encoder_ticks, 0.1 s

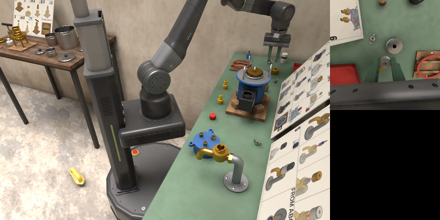R joints -12 44 63 0 73 -45, 658 55 867, 0 -1 -100, -84 55 -1, 24. Torso joints 320. Base. Camera -49 -948 1459, 12 78 -61, 98 -20 -6
1917,2551,2761,2044,2877,1535,24,320,0,0,2048

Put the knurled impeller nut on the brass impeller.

1928,2466,2846,2048,2879,1330,13,320,0,0,2048
